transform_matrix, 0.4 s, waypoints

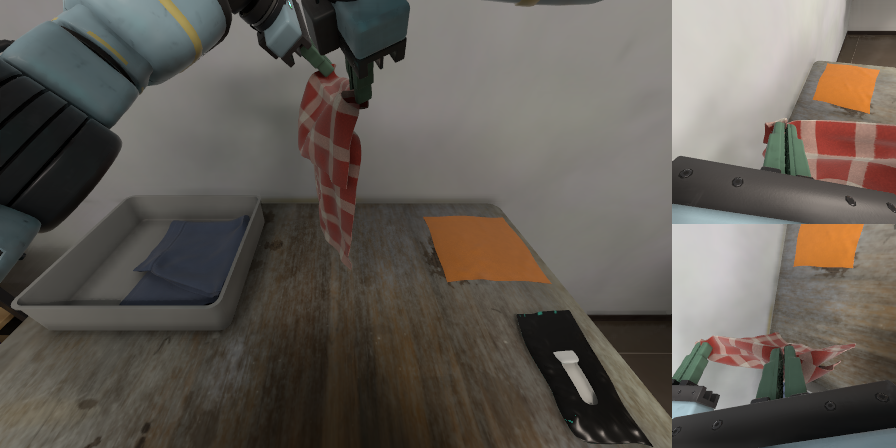R 576 -31 1189, 56 -14 -82, -79 -40 -47, 4. L 756 20 1186, 47 -61 -64, -88 -23 -42, 2. Base. Head 0 40. Camera 216 0 1268, 76 0 -64, 0 -100 0
right matrix: 0.258 -0.789 0.558 0.576 -0.908 -0.396 -0.139 -0.031 0.331 -0.470 -0.818 1.189; gripper: 0.004
left matrix: -0.106 -0.878 0.466 0.756 -0.758 -0.232 -0.609 0.020 0.643 -0.418 -0.641 1.186; gripper: 0.002
base: 0.000 0.000 0.000
head: 0.000 0.700

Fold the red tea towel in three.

right matrix: 0.258 -0.789 0.558 0.576 -0.908 -0.395 -0.139 -0.031 0.330 -0.470 -0.818 1.189; gripper: 0.006
left matrix: -0.108 -0.878 0.466 0.755 -0.758 -0.231 -0.610 0.020 0.643 -0.419 -0.641 1.186; gripper: 0.000
head: 0.002 0.701
